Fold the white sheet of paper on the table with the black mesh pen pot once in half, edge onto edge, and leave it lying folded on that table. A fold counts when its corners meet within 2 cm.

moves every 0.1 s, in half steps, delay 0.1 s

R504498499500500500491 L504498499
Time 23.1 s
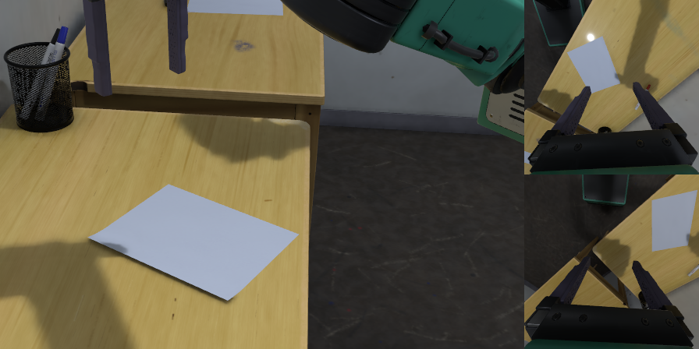C531 R516579504500600500425500434080e589531517 L471583433500600500425500434080e517534375

R498512487494508499500 L503510498500508500500
R487534468486520500482 L501530494500522500500
R476554449477532499500 L500550490498534501500
R469566436472542498491 L499562488498544501500
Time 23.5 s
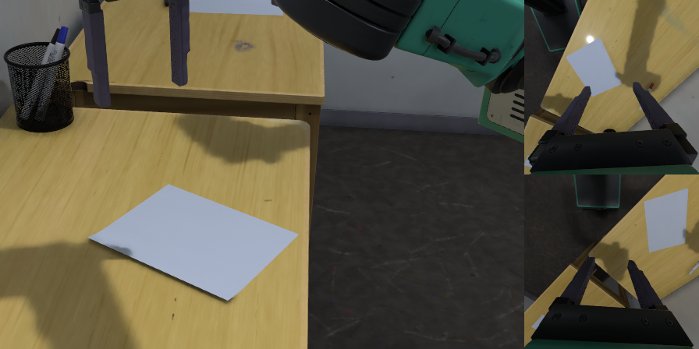C531 R513586497500600490417495445062e586534517 L471589432500600500416500445080e517536374

R466578428467548499500 L498572487498550501500
R465584427464552498490e481548501 L500578486498554501500
R462588426462556498500e484552502 L502582486498558501500
R460592428460558499497e487558507 L501586487498562501500
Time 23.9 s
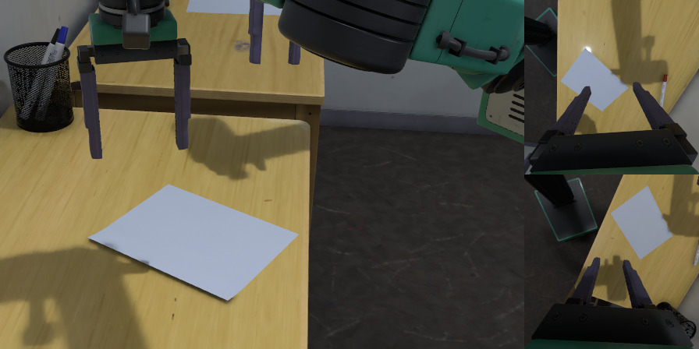C531 R505604482495594466402488483043e581545516 L470606429500600498401500483080e517538372

R463592431460558499500e493560510 L499586488498562501500
R465588437460558499500e498560511 L499584488498560501500
R468582444461556501500e501558512 L500580490498556501500
R472576454464550501500e503554508 L501574492498552501500
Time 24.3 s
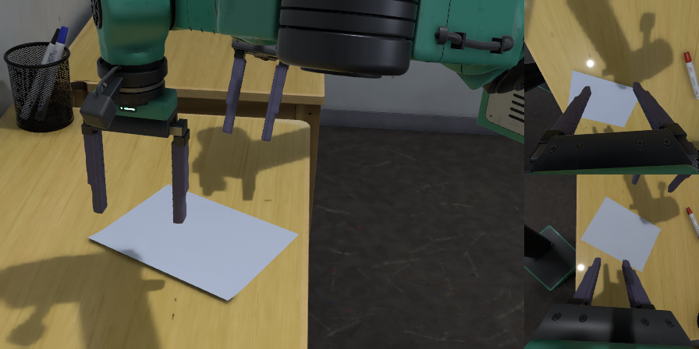C531 R497621469480583448403491522040e580554517 L469623427499600497403500523080e516540373

R478566462470544499500 L500562493498544501500
R482554471476538500500 L500552493501536502500
R489534481484526502500 L501534494501524502500
R497514492
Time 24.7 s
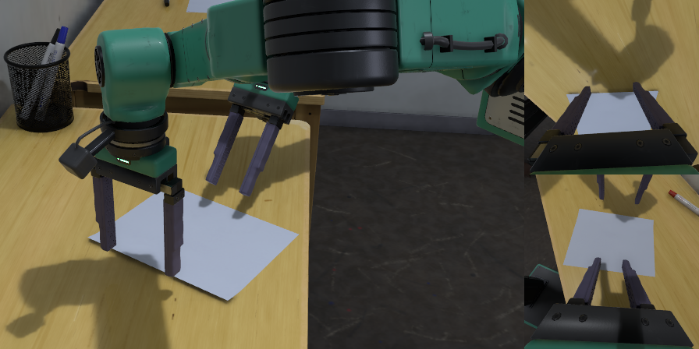C531 R492635462464572441414499551040e580564518 L469636425499600497414500551080e513545374

R502502499498502501500 L503500500498502501500
hold
hold
R503504500 L503504500
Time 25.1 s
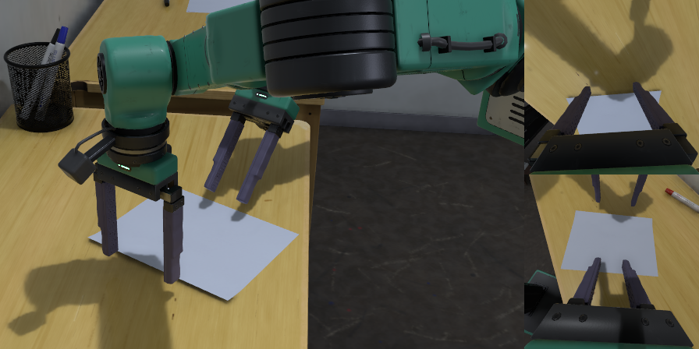C531 R492636461462571440415500553040e581566518 L469637425498600497416500554080e512545374

R503512498 L505512504
R503518498 L506518505
R502520499 L506520505
R503518500 L505518504
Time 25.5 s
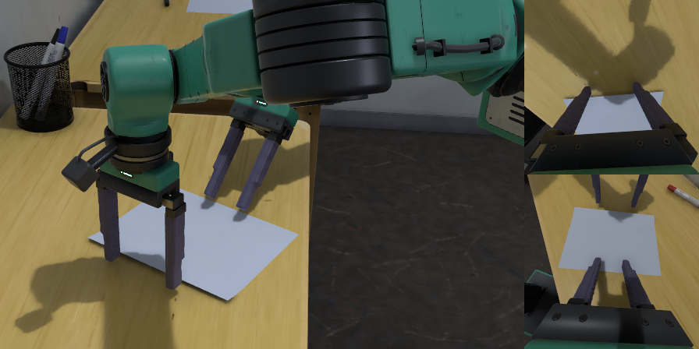C531 R492640461462571440415500553040e580568517 L469641426498600497415500553080e511548375

R503516500 L504514502
R503510500 L504508502
hold
hold
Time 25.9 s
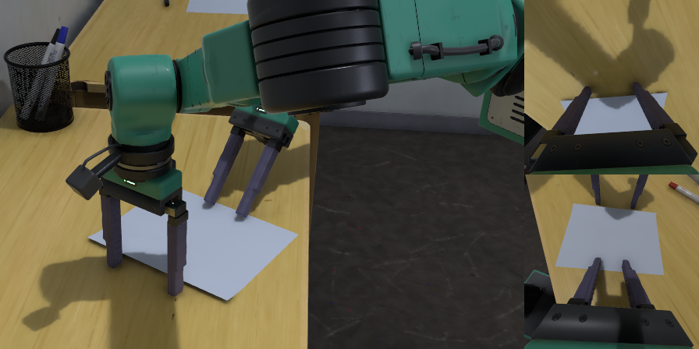C531 R491641461462570440416499554040e580570516 L469643426498600497416500553080e511549375

L507502507
L512502513
L513502518
L513502518
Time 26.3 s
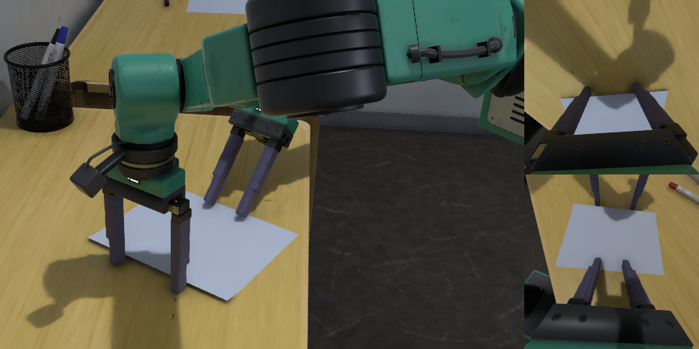C531 R491641461462570440416500554040e580570517 L470643427498600496415500553080e510549375

L512500516503500498500
L508500511507500495500
L506492505517500490500
L504484502529500482500
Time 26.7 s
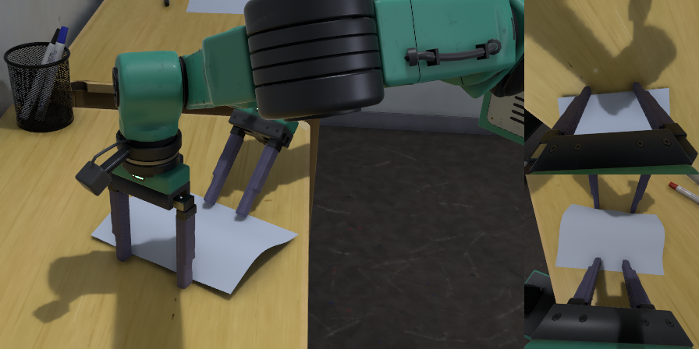C531 R491641461462570440416500553040e580570517 L472643430500600500415500553080e510550375

L500480500532500479500
L501482502534500478500
L502484503534500478500
L502486503534500478500
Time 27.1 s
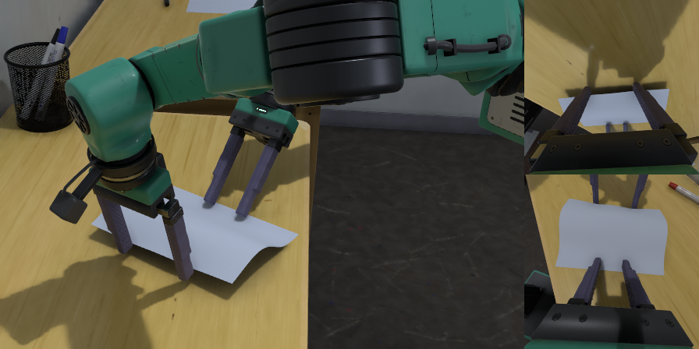C531 R491641461462570440416500553040e580570517 L472639430515596524415500553080e513546373

L503488505532500479500
L505488507532500479500
L506488508534500478500
L507490510533500481500
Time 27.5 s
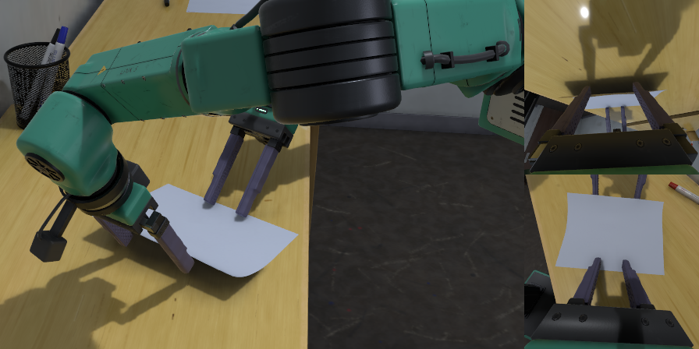C531 R491641461462570440416500553040e580570517 L473636432531582549415500553080e512551373

L509492513526500484500
L511494512518500487500
L511494512510502493500
L510490515
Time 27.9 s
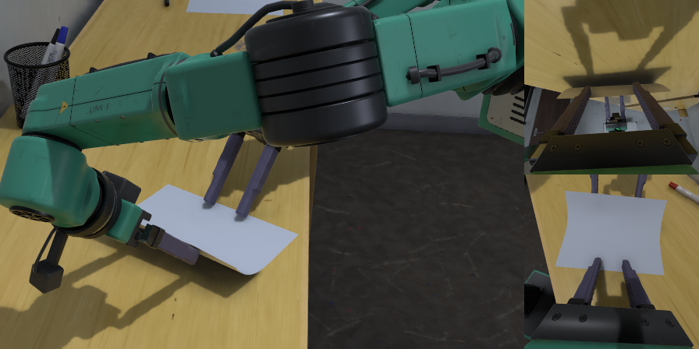C531 R491641461462570440415500553040e580570517 L474635434537571560415500553080e511554374

L510482515498500501500
L508474511495498503500
L509470513489500508500
L509472513481500511500
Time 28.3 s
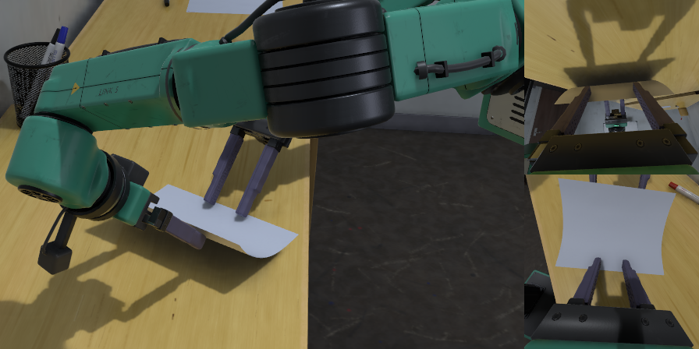C531 R491641461462570440415500553040e580570517 L477630437536574557415500553080e513550372

L504484509487500509500
L502494503
hold
hold
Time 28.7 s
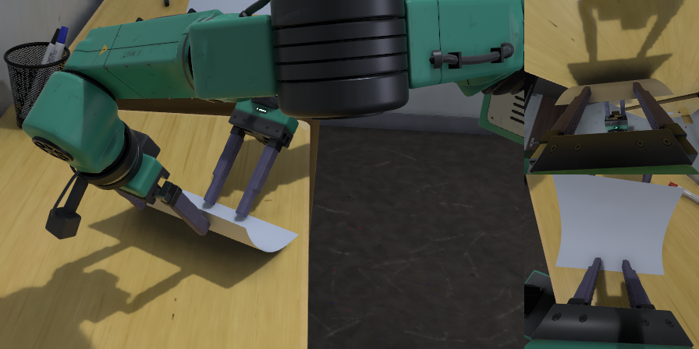C531 R491641461462570440415500553040e580570516 L477628438532579552415499553080e514548372

L507486510486500508500
L514472520473500514500
L520464528468500521500
L523464535468500521500
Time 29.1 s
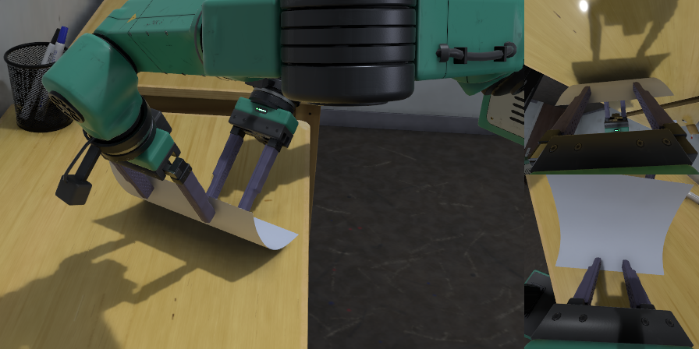C531 R491641461462570440415500553040e580570517 L479625441527587542415500553080e515545371

L527468542470500519500
L531474547470500519500
L532484548473500517500
L529494543478500514500
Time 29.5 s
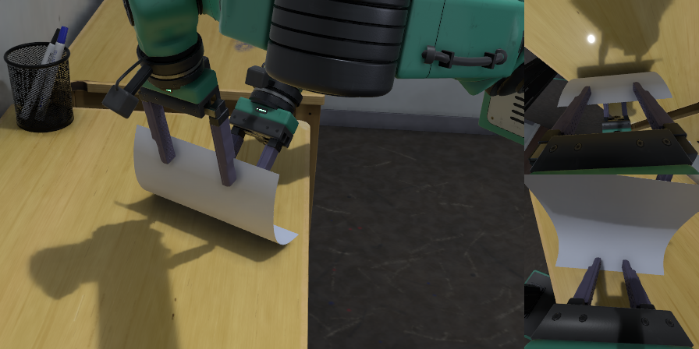C531 R491641461462570440416500553040e580570516 L486618451511598517416500554080e511547375

L517500527487498509500
hold
hold
hold
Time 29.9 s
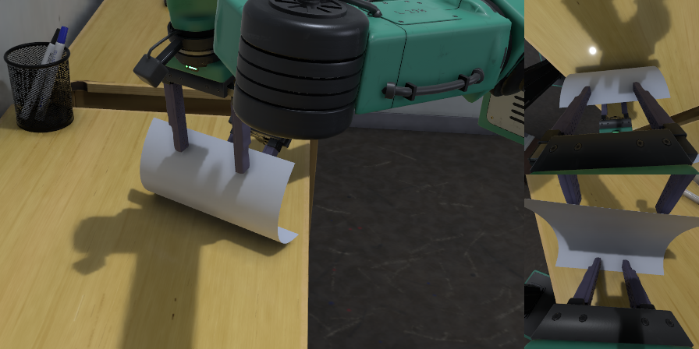C531 R491641461462570440415500553040e580570516 L488618455507599512415500553080e508553377

hold
L503520505
L506542508
L500556497
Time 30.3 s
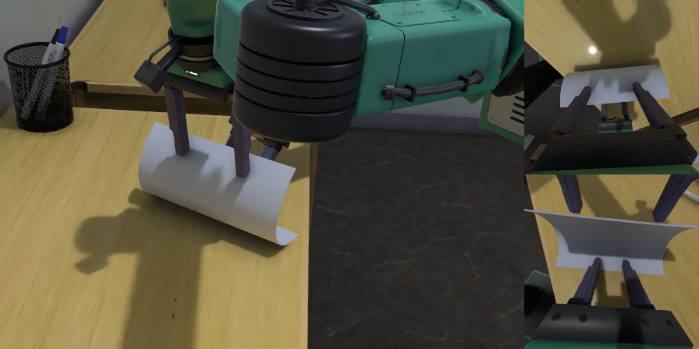C531 R491641461462570440416500554040e580570516 L488621455507599512415500553080e508554378

L491560484
L484556474
L483546473
L491528484
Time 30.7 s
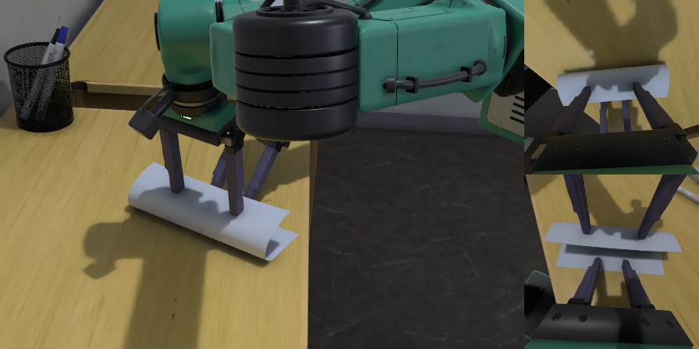C531 R491641461462570440416500553040e580570516 L485635451507599512415500553080e508554378

L500512497
L507496510
L513484518
L515478521
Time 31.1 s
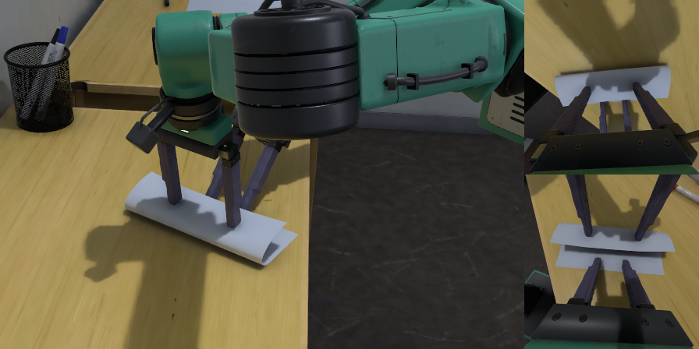C531 R491641461462570440415500553040e580570516 L486635452507599512415500553080e507555378

L514478520
L508486511
hold
hold
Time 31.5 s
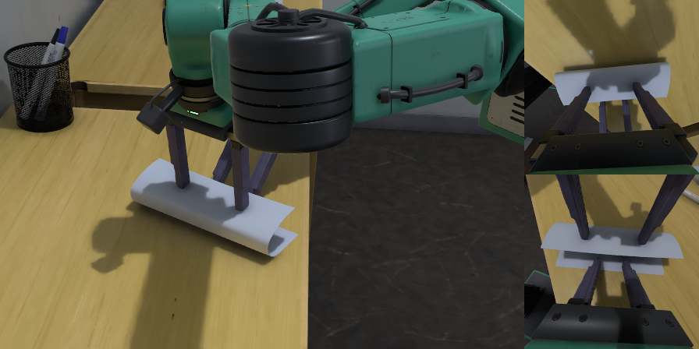C531 R491641461462570440415500553040e580570516 L488632455507599512415500553080e507557379

L507500510
L513502518
R505500504 L510502515
R510494510 L505502507
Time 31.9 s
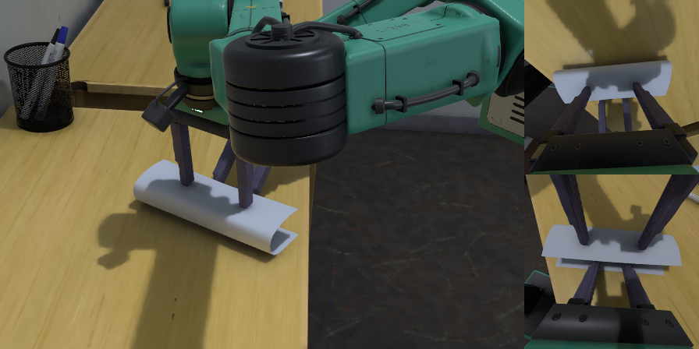C531 R492641461462570440415500553040e580570516 L489632457507599512415500553080e506560379

R519488526 L502504503
R528484539 L504506499
R524484530 L504510499
R510484507 L504516499
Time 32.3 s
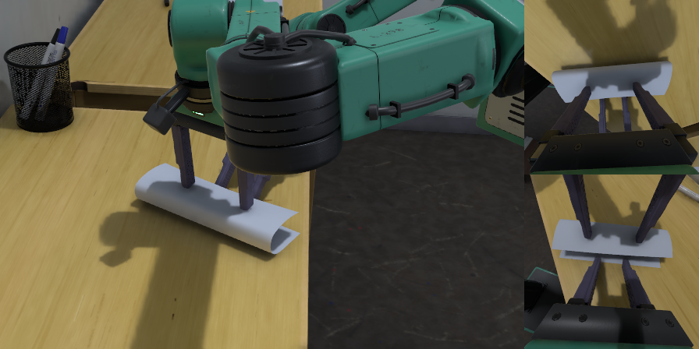C531 R496639468462571441416500554040e585567523 L489634458507599512415500553080e506562380

R494488485 L502520499
R485494472 L500520497
R482506468 L502518499
R485514472 L503514500
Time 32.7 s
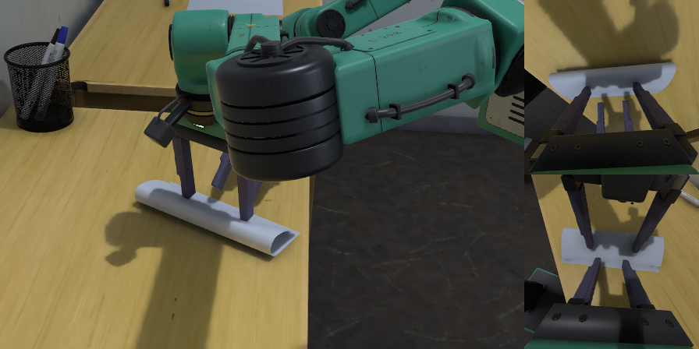C531 R493637464462571440415500553040e583567521 L489638458507599512415500553080e505564380

R493520483
R500520493
R502512499
hold
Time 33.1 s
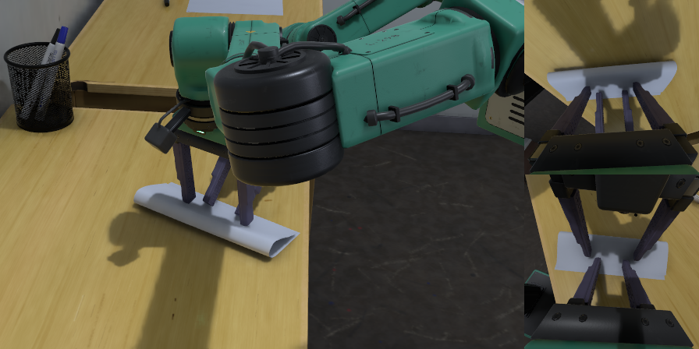C531 R491641461462571440415500553040e580570516 L489640458507599512415500553080e505565380

L502500499
hold
hold
L492490486495500503500
L483482470489500505500
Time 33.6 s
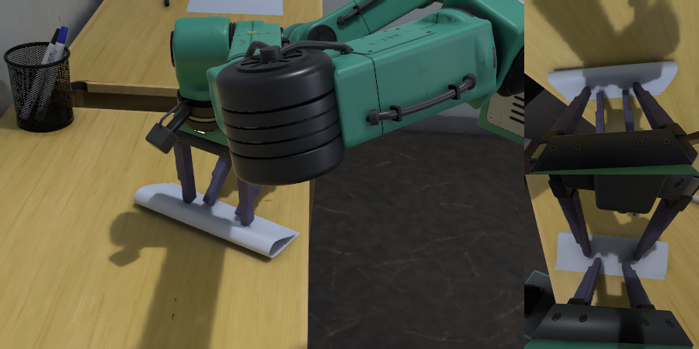C531 R491641461462570440415500553040e580570516 L489640458507599512415500553080e505565380

L479486464486500508500
L477496465487500509500
L483510473490500507500
L493524483493500505500
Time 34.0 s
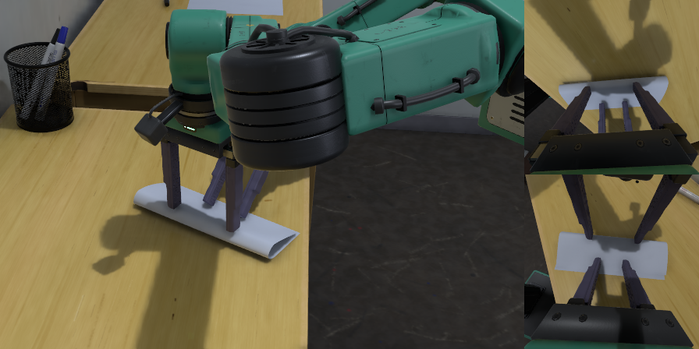C531 R491641461462570440415500553040e580570516 L485638450501600503415499553080e506561379

L499528491
L499524496498500501500
hold
L498512497
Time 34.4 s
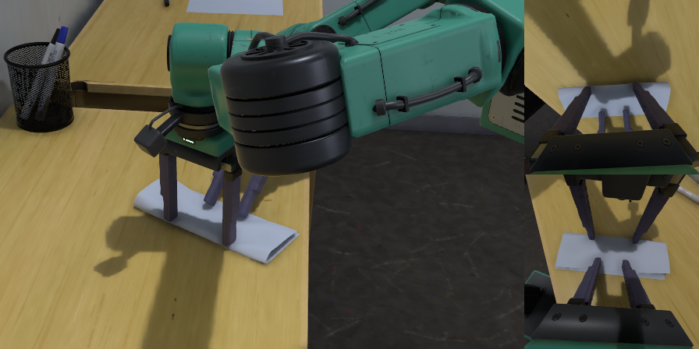C531 R491641460462570440416500554040e580571516 L484642449499600501415499553080e506563380

L494492502
L483472510
L457472529
L440486540
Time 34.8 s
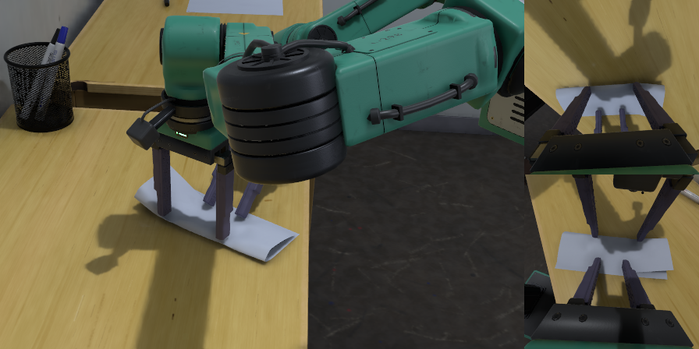C531 R491641460462570440416500554040e580570516 L479638452500600500415499553080e505569382

L455510530
L482526513
L497524502
L500518500
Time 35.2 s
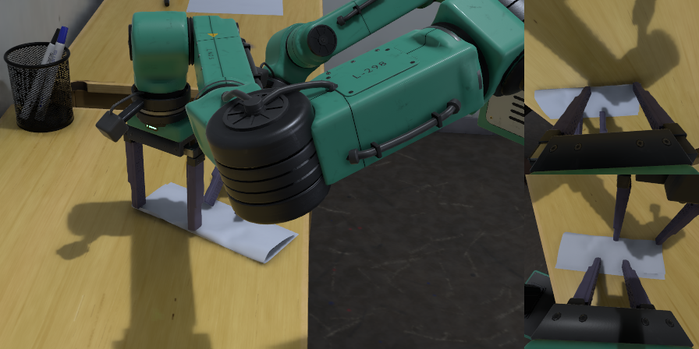C531 R491641460462570440416500554040e580570516 L473641456500600500415500553080e504578388

L500518500
L503512498
L510494490
L523474484
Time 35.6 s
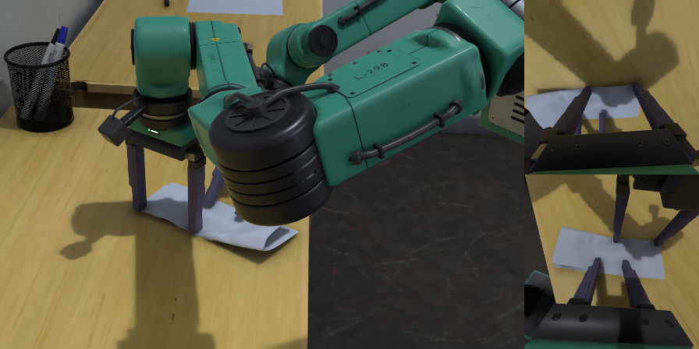C531 R491641461462570440415500553040e580570516 L474642455500600500415500553080e504577387

L549468469
L573474458
L586490448
L584506449
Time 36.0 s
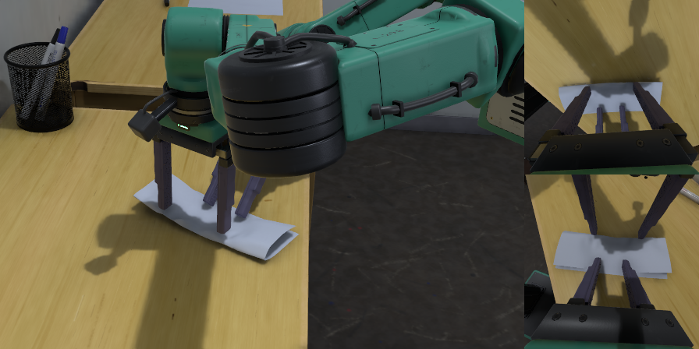C531 R491641460462570440415500553040e580570516 L485637448499600500415499553080e506563380

L558520464
L529526482
L510526493
L503520498
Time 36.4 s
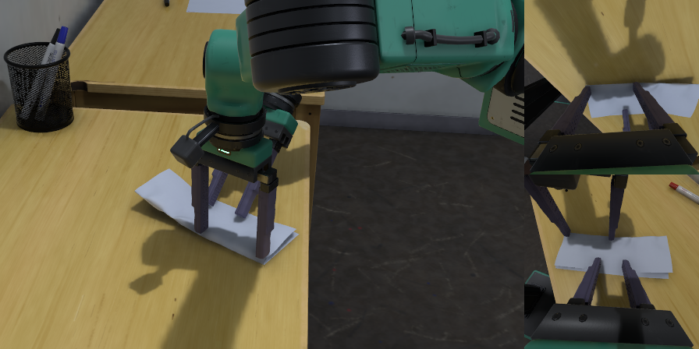C531 R491641461462570440415500553040e580570516 L495642442499600500415499553080e509547378

L502512496
hold
hold
hold
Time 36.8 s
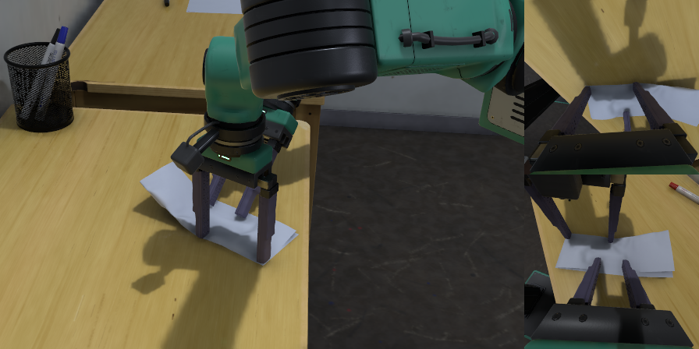C531 R491641460462570440416500553040e580570516 L495643442500600500415500553080e509547378

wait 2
R504494502e497486500 L500492497
R506480508 L499478496500500500500
R515466521 L491460494504500499500
R528460536 L486450490508500497500
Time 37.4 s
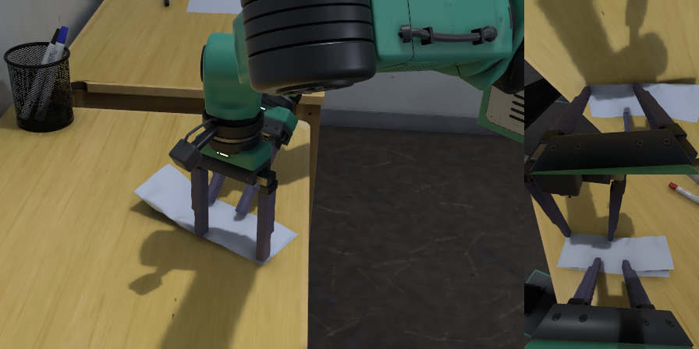C531 R491640461462571440415500553040e580568517 L494641442500600500415500553080e510545377

R536460550 L476444483508500494500
R538464554 L464444477511500492500
R524478534 L453444469515500490500
L453450465515500490500
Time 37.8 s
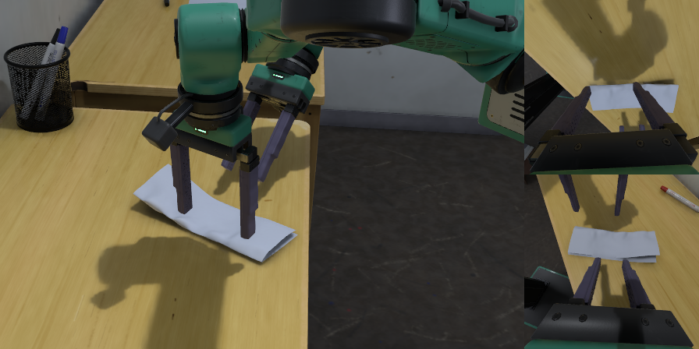C531 R498632471462571441416500554040e588562526 L489630438504600507415500553080e516535375

R503500500 L471468477510500493500
hold
hold
hold
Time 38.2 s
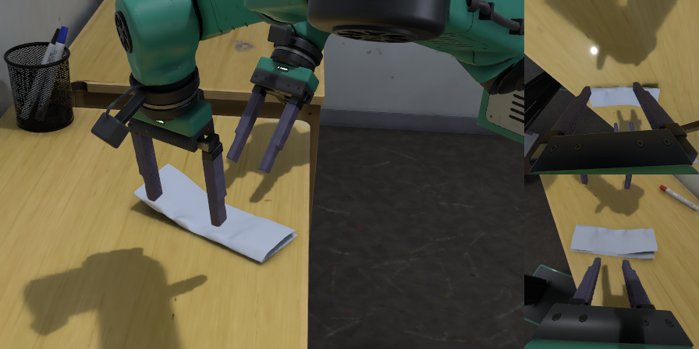C531 R499631472462571441415500553040e589562527 L482623433509598515415500553080e520533372

hold
hold
R503498498 L502498496
L503498498
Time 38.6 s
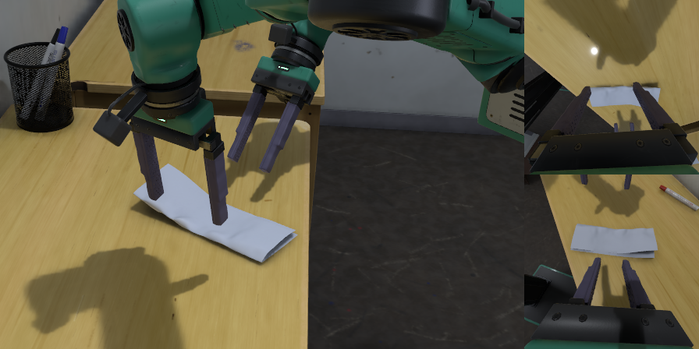C531 R499631473462571440415500553040e589562527 L482623434509599514415500553080e520533372

L504498499
hold
hold
L495512521497500502500
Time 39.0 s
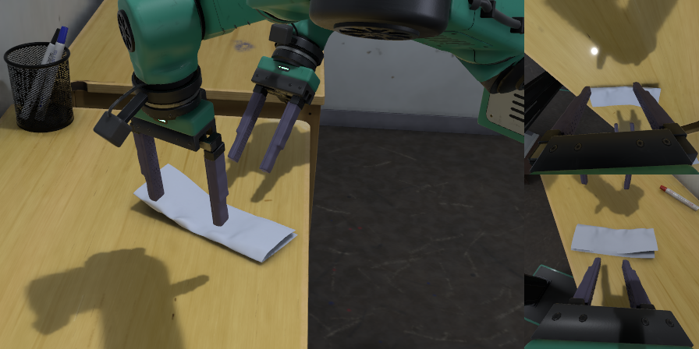C531 R499631473462571440415500553040e589562528 L482623433509599514415500553080e520533372

L489524543492500506500
L488530553490500507500
L487530554489502508500
L486530552489502508500
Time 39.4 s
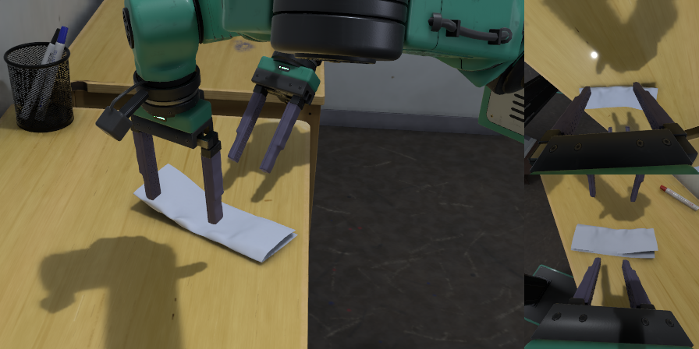C531 R499631473462571441416500553040e589562527 L479628442506599508415501553080e510546377

L488530548491500509500
L500536537493498507500
L510540525493498507500
L509538513
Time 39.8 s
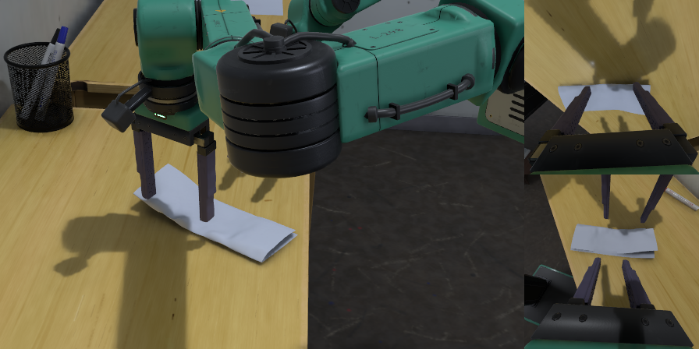C531 R499631473462571441415500553040e589561528 L477634451502600502416501554080e505566381

L505534504
L503526498
L503518498
L504514499
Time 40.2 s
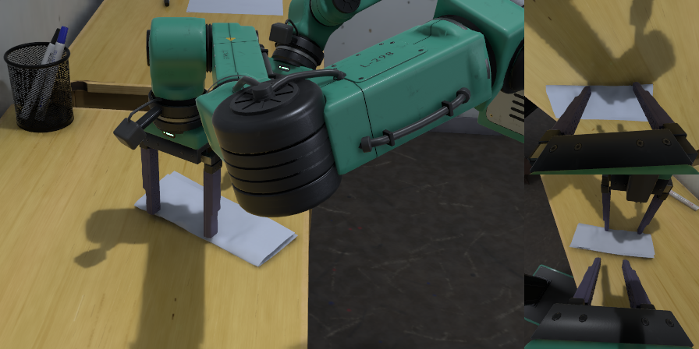C531 R499631473462571441415500553040e589561528 L478641452500600501415499553080e505573383

L503504500
L508486494
L518468484
L543468471
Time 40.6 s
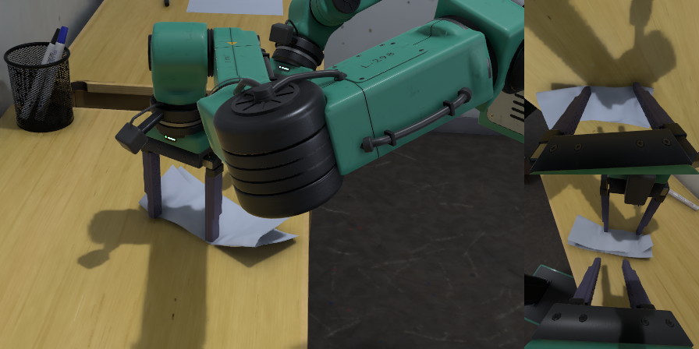C531 R499631473462571440415500553040e589562527 L479642452500600500415500553080e505572382

L568484461e514374478
L556508468e511422492
L524522483e502482503
L507526493499500498500
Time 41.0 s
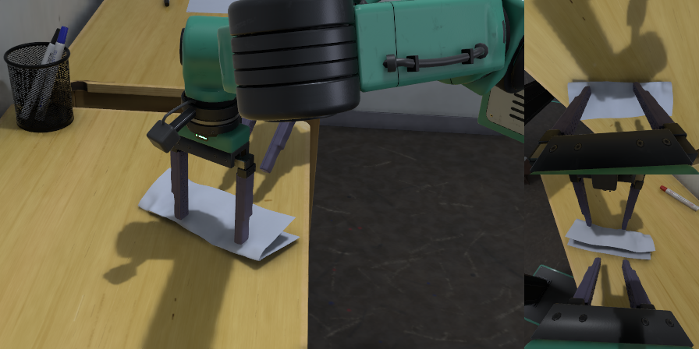C531 R499631472462571440415500553040e589561528 L489639446499600501415499553080e507551378

L502520499
hold
hold
L502492499
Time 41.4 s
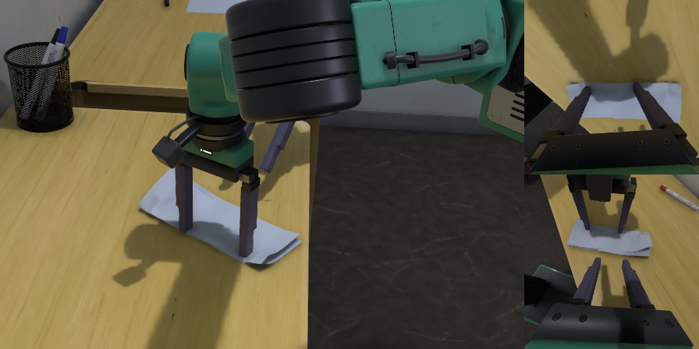C531 R499631473462571440415500553040e589562527 L489643445500600500415500553080e507553379

L500478497
L495460493503500498500
L489450488507500495500
L480444480511500495500
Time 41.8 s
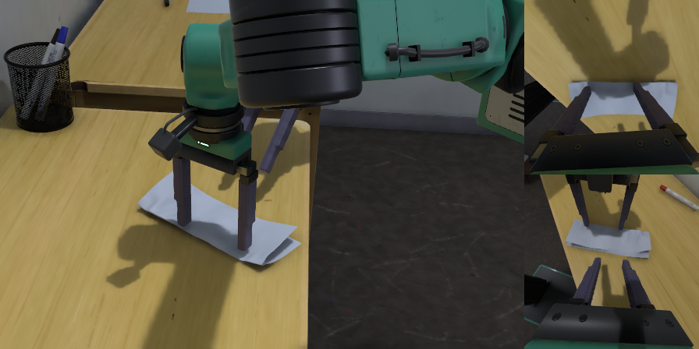C531 R499631472462571440415500553040e589562527 L488637444501600502415500553080e509544378

L472444471513500493500
L465444461515500490500
L464448460516500488500
L477466472
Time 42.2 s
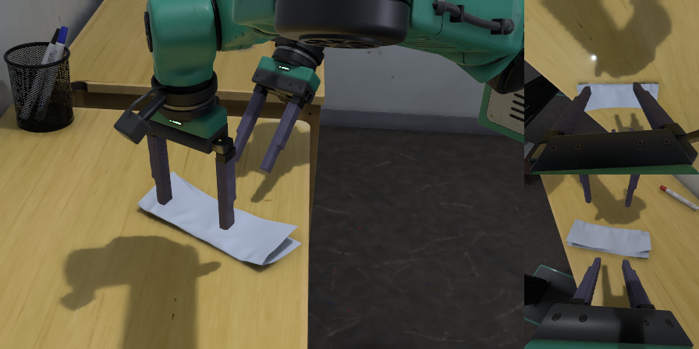C531 R499631473462571440415500553040e589562528 L482627438506599510415500553080e516536375

L495488489503500498500
hold
hold
L529512506491492504500
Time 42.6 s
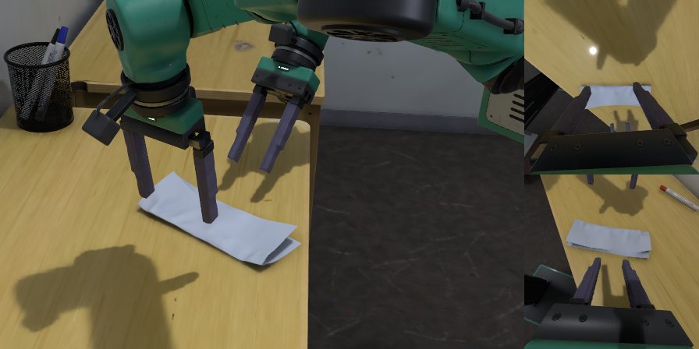C531 R499631472462571440415500553040e589562528 L479623435509598515415499553080e519534373

L553524512483484507500
L557534511483480510500
L548540505483480510500
L537550500487486507500
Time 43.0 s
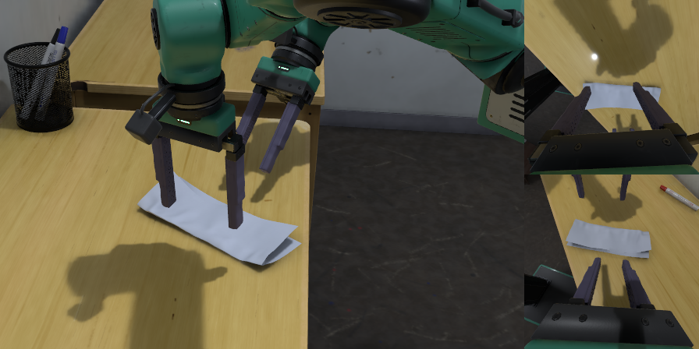C531 R499631473462571440415500553040e589562528 L488629437503600505410500543080e516532377

L527556500495492503500
L516548498498496501500
L509534499
L504524499
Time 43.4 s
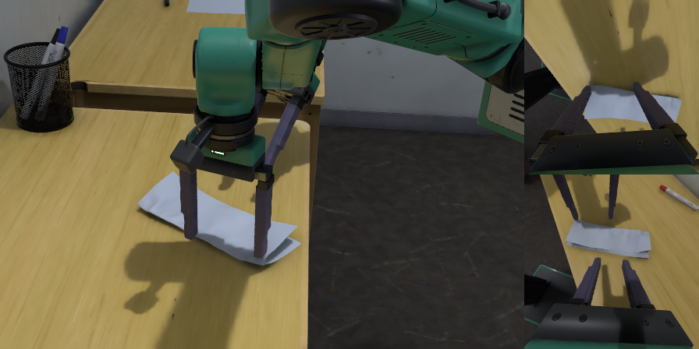C531 R499631473462571440415500553040e589562527 L493639437500600500407500538080e512536378

L503520500
hold
L502502499
L502488499
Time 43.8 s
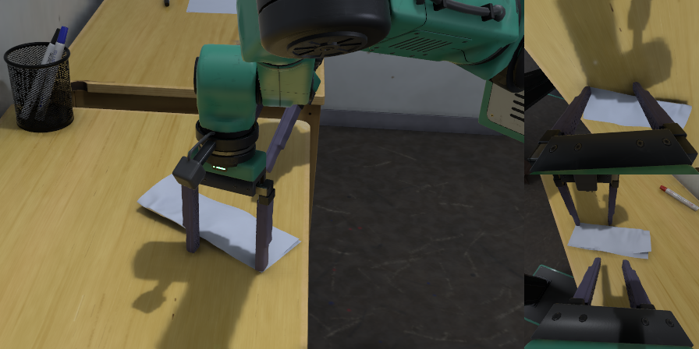C531 R499631473462571440415500553040e589562527 L493643437501600500407501538080e511539379

L500472500
L494454502500502503500
L487446507501504502477
L470456524500512500500
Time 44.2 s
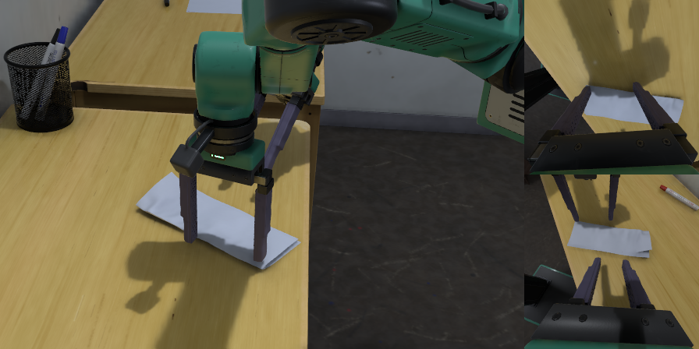C531 R499631472462571440415500553040e589562527 L492636437500600500408500539080e514534378

L453472541500518500460
L453488544500518500463
L461496538500514500500
L466498532500510500500
